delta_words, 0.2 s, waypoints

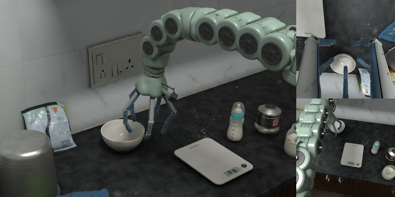R 18 739 1242, -10 99 10, -98 -12 19, 91, tips 0 -59 191, 46 -15 191, 28 39 191, -28 39 191, -46 -15 191. Camera 884, 2 46 89, 100 -4 0

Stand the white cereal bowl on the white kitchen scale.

R left 1 down 23 away 14 tipaway 1 cw 3 tipleft 1 open 9t500501500i509497501m506508501r494508501l491497501
